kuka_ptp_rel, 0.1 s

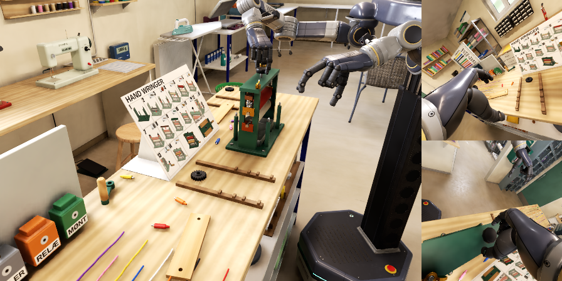R joints 17 93 -64 55 111 -94 -58, 537 -25 284, 0 0 -100, -22 98 0, 40, tips 15 10 125, 15 86 125, 6 44 74, -10 40 66, -22 39 59. L joints 88 80 -60 115 68 -64 24, 489 362 317, 42 0 -91, -91 0 -42, 86, tips 15 4 124, 24 -97 125, 6 -98 126, -10 -40 66, -21 -39 59. Torso joints 606. Base. Camera 848 1120 600, -9 -88 -47, -99 11 0

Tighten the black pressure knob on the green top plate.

R: PTP_REL {A1 -0.60, A2 -0.09, A3 0.03, A4 -1.12, A5 0.12, A6 -1.01, A7 -1.77}
R: GRIP(39.5)
L: PTP_REL {A1 0.01, A2 0.04, A3 0.04, A4 0.09, A5 -0.01, A6 -0.05, A7 0.09}
L: GRIP(86.1)
